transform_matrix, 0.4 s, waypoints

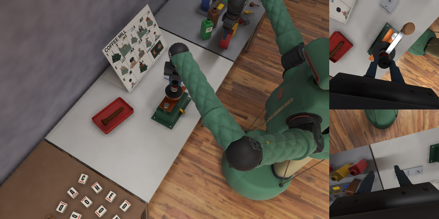R 480 -294 262, 0 0 -100, 38 93 0, 56. L 714 71 254, 0 0 -100, -100 -2 0, 32. Camera 691 897 1384, 4 -51 -86, -99 -15 4
right matrix: -0.927 0.376 0.001 0.480 0.376 0.927 0.004 -0.294 0.001 0.004 -1.000 0.262; gripper: 0.056
left matrix: 0.023 -1.000 -0.001 0.714 -1.000 -0.023 -0.005 0.071 0.005 0.001 -1.000 0.254; gripper: 0.032

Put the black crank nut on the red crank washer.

right matrix: -0.927 0.375 0.001 0.480 0.375 0.927 0.004 -0.294 0.000 0.004 -1.000 0.262
left matrix: 0.023 -1.000 0.000 0.713 -1.000 -0.023 -0.002 0.071 0.002 0.000 -1.000 0.251; gripper: 0.022
